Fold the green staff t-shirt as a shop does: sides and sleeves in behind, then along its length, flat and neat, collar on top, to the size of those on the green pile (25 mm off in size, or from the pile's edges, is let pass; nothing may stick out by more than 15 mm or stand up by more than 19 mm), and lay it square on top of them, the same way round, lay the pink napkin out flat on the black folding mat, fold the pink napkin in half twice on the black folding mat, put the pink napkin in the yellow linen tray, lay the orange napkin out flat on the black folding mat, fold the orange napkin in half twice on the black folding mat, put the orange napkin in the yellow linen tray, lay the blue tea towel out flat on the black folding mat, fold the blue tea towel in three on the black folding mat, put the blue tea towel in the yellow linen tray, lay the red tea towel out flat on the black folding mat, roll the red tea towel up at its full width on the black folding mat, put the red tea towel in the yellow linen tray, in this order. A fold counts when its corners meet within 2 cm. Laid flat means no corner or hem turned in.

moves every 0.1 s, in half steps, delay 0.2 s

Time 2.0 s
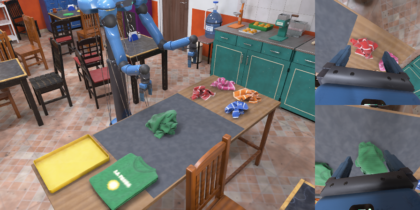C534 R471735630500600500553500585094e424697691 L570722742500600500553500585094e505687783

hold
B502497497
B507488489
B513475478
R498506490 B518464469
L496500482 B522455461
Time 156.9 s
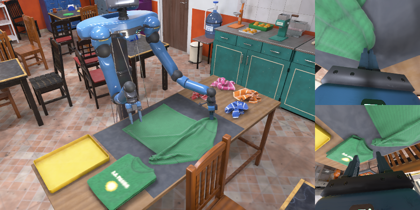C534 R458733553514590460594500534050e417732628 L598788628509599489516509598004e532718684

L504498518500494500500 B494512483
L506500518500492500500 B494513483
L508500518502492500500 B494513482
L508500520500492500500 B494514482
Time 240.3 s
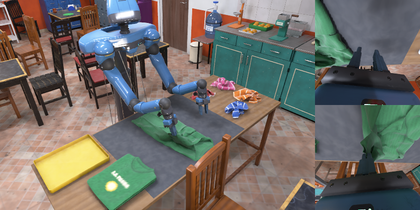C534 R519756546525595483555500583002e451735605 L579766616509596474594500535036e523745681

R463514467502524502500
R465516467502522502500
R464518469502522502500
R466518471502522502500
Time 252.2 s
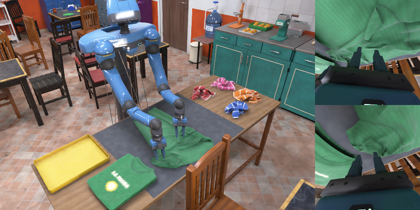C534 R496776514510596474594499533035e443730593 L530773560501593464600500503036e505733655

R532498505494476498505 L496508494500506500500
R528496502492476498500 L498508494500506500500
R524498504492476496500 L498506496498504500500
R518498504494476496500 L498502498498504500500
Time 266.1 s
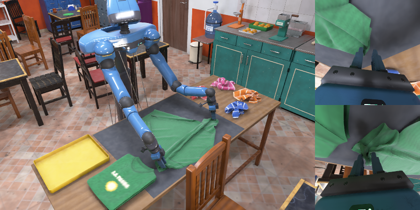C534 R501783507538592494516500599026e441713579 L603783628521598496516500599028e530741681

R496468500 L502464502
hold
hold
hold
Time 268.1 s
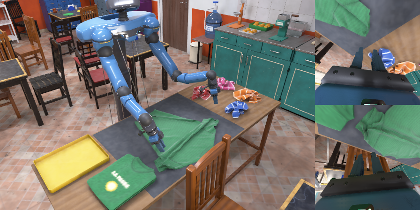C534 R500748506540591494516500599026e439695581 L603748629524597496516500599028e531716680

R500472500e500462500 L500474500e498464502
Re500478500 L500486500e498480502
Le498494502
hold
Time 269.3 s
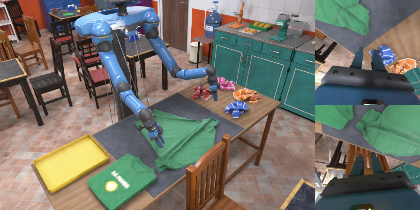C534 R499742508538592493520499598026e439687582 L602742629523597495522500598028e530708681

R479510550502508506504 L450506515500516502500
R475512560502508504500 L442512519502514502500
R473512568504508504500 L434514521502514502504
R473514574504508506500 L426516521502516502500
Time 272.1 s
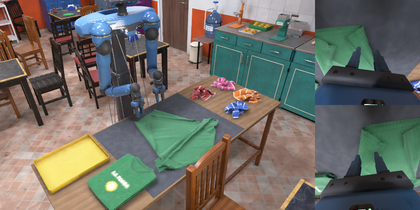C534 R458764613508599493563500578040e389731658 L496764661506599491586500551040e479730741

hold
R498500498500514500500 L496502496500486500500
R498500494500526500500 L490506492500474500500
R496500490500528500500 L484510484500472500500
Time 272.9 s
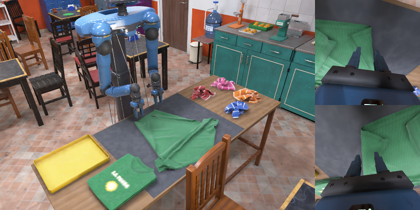C534 R456764611506599492579500561040e389731658 L492767656507599492572500569040e481730738

R488498484500528500500 L467524467500472500500
R490498486500528500500 L470526470500470502500
R492498488500528500503 L476528474500470502500
R494500490500526500500 L482528482498472500500
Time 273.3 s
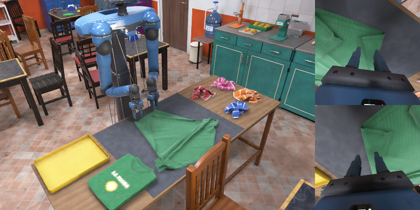C534 R454764608504599491590500543040e390731658 L485772649509599495555500583040e484731731

R496500494500524500500 L488528490498474500500
R498498498500516500496 L494532496500484500500
L498536498
R500500500 L500538498
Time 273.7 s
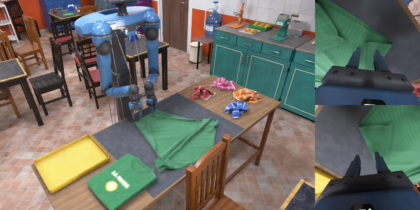C534 R453764606503599490597500525043e391731658 L481779645510599496537500593040e484732727

L500538500
R500500500500500500505 L500532500
L500524500
L500512500
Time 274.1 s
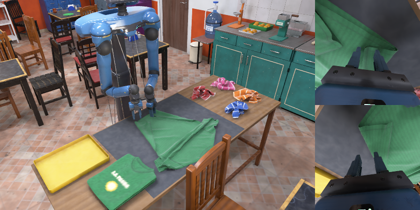C534 R453764606502599490597500524038e391731658 L481787645510599497536500593040e484732727

hold
L500500500498500500491
hold
hold
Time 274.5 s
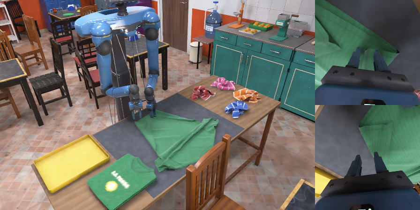C534 R453764606502599490597500523038e391731658 L481790645510599496536500593040e484732727

hold
hold
hold
L500500500500500500494
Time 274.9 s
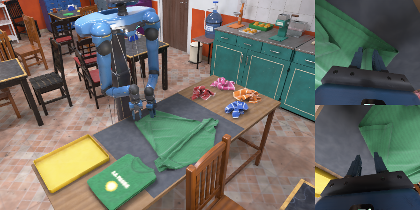C534 R453764606502599490597500523038e391731658 L481789645510599496536500593031e484732727

hold
hold
hold
L500500500500500500493
hold
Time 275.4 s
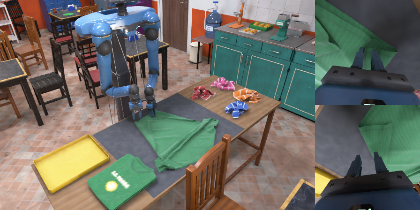C534 R453764606502599490597500523038e391731658 L481789645510599496536500593025e484732727

hold
hold
L500502500500500500494
hold
hold
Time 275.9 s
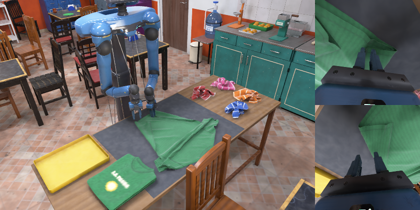C534 R453764606502599490597500523038e391731658 L481789645510599496536500593013e484732727

hold
L500500500500500500495
hold
L500500500500500500495
hold
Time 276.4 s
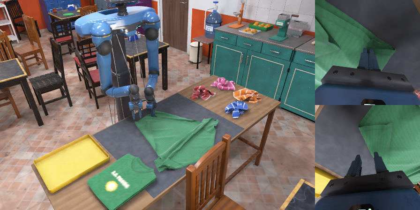C534 R453764606502599490597500523038e391731658 L481789645510599496536500593005e484732727

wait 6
L500502500
hold
hold
L504482506500504500500
L508462514500508500500
L512450520500510500500
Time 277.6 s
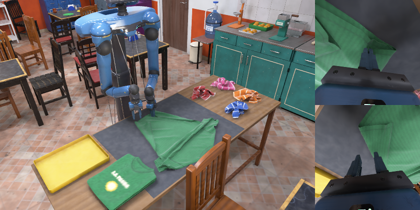C534 R453764606502599490597500523038e391731658 L481790645510599496536500593003e484732727

R502500502 L516448526500510500500
R510502510 L519458532500510500500
R520504520 L523470540500514500500
R533508533 L531476547500516500500
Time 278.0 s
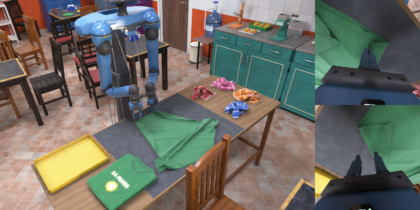C534 R453764606502599490597500523038e391731658 L484780649509599495543500590003e484731731

R545510541 L537480553500514500500
R547514541 L537486555500514500500
R541518539500500500500 L535494553502514498500
R535524533 L533506549502514498500
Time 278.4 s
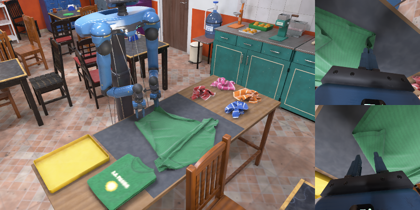C534 R460766612502599490597500523038e392731656 L490774659508599494552501585003e482730742

R532532529 L531518549500514500500
R530542524 L531530549500514500500
R526546522 L529536546500514498500
R520538518 L523532536500514498500
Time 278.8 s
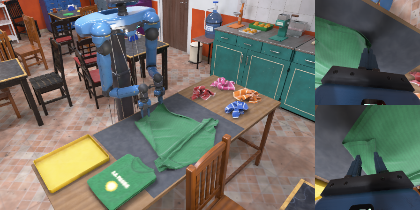C534 R468772620502599489597501523038e395732653 L498775671507600494561501579003e476726752

R514528512 L516524524500512498500
R508516504 L508512512500508500500
R502504500
hold
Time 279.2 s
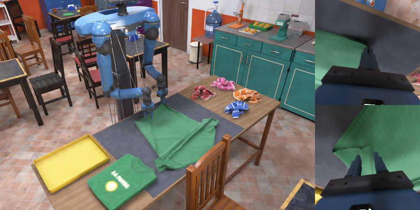C534 R473780624502599490597501523038e396732652 L503782679507599493569500572003e468723756

hold
hold
R500508500
R500518500
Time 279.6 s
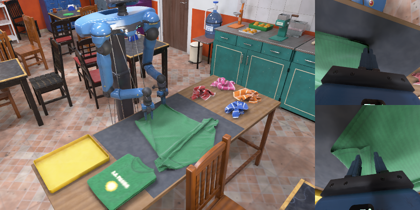C534 R473781624502599490597500523038e396732652 L504782679507599493570500571003e467723756

R498528500
R500532500
R500528500
R500522500
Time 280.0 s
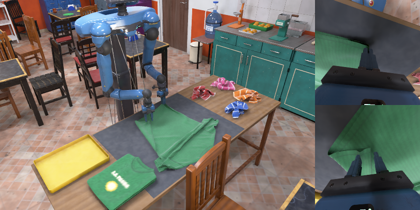C534 R473786624502599490597500523038e396732652 L504782679507599493570500572003e467723756

hold
hold
R500500500500500500494
hold
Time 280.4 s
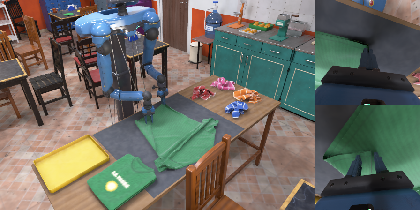C534 R473789624502599490597500523038e395732652 L504782679507599493570500572003e467723756

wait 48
R500500500500500500490
R500500500500500500490
R500500500500500500490
hold
hold
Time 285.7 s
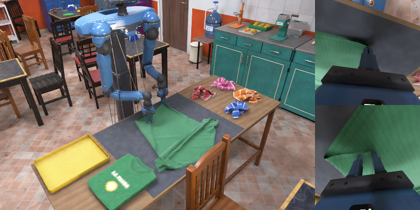C534 R473789624502599490597500523032e395732652 L504782679507599493570500572003e467723756

R500500500500500500503
R500500500500500500496
hold
hold
hold
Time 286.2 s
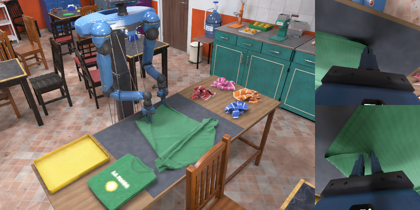C534 R473789624502599490597501523022e396732652 L504782679507599493570500572003e467723756

hold
hold
R500500500500500500492
hold
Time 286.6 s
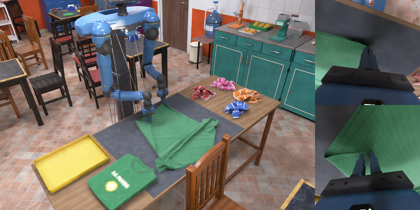C534 R473789624502599490597501523018e396732652 L504782679507599493570500572003e467723756

hold
hold
R500500500500500500497
hold
R500500500500500500495
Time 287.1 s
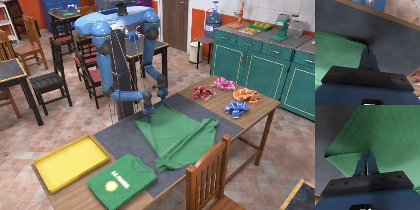C534 R473789624502599490597501523006e396732652 L504782679507599493570500572003e467723756

hold
hold
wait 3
R492480498500492500500
R484460494500486500500
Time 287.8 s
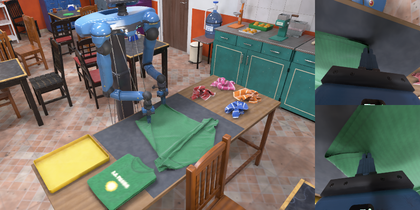C534 R473789624502599490597501523003e396732652 L504782679507599493570500572003e467723756

R476450490500484500500
R468446487500484500500
R464456483500484500500 L500498502
R462472481498484500500
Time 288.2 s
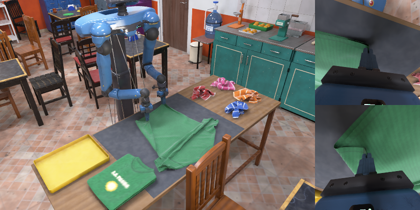C534 R469781622503599490594500533003e393732653 L504782679507599493570501572003e467723756

R458482479498484502500 L502496502
R454484479500484502500 L502494502
R450486479500482500500 L502494502
R450488479500482500500 L500494502
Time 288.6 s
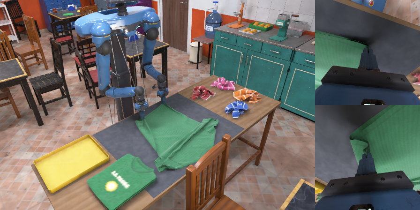C534 R460774618504599491590500544003e387731657 L504781679507599493570501572003e467723756

R452490477500484500500 L500496502
R452494475498484500500 L500496504
R452502477498486502500
R452508477500488502500 L502498504
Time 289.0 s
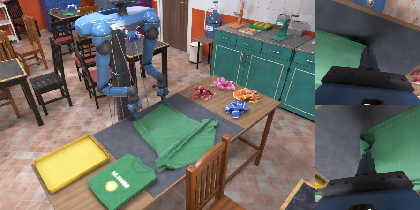C534 R449772613506599492583499556003e383729663 L504781680507599493570501572003e466723757

R450516475500488500500 L502498504
R448520473498488500500 L502496504
R450522477498488502500
R454520481500490502500 L502498502
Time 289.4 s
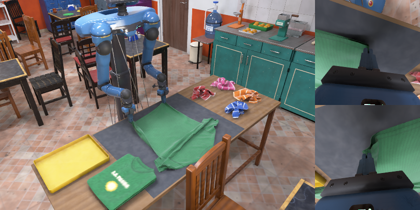C534 R438774608507599492577499564003e382728671 L504780681507599493570501572003e466723757

R466516485500490500500 L502498502
R478512490498490500500 L500498502
R490508494498492502500
hold
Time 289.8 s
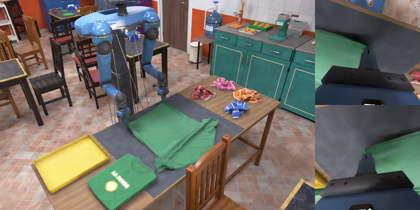C534 R430778604508599493571500570003e385727677 L505779681507599493570501572003e465722757

R500498500500500500500
hold
hold
R500500500
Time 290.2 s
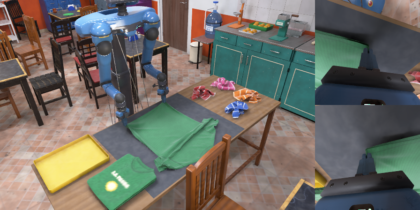C534 R429779603507599492570500572003e386727678 L505779681507599493570500572003e465722757

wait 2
B491500499
B477499499
B468497500
B471497500
B483499500
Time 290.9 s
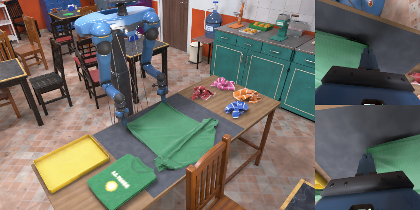C534 R427779606507600493570500571003e383727681 L503780683506600493570500571003e462722760

hold
hold
hold
hold
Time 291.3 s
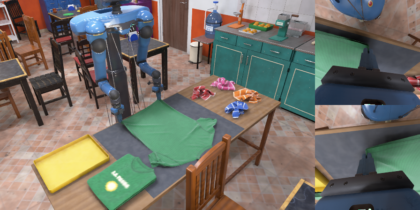C534 R418778614508599491570500571003e377726687 L494779692508599492570500571003e456722767

hold
hold
hold
hold
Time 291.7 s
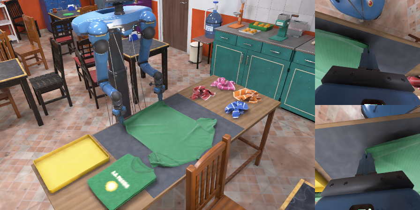C534 R421779612507599492570500571003e378727686 L497780689507600493570501571003e457722766

hold
B500500500
hold
hold
